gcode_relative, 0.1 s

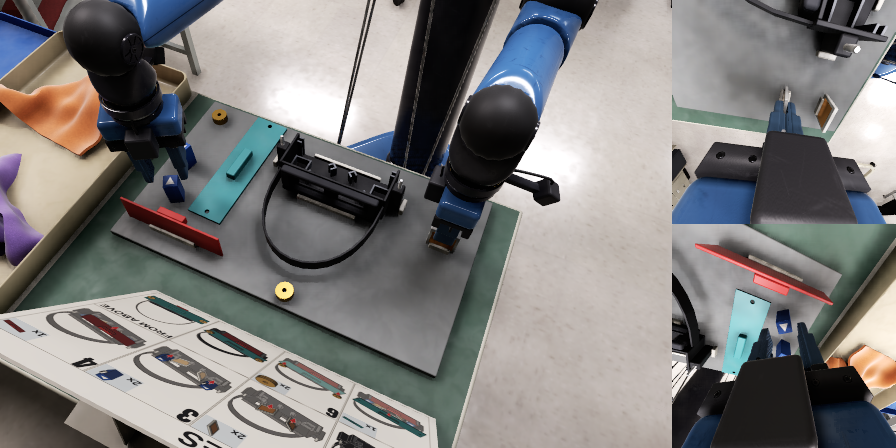R 613 -134 82, 0 0 -100, 67 -74 0, 38. L 456 251 59, 1 0 -100, -98 -18 -1, 4. Base. Camera 825 291 632, -44 -27 -86, -56 83 3

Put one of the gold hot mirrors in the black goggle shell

T2 G91 G1 X-0.3 Y0.1 Z2.1 A0.0 B0.0 C0.0 S0.1
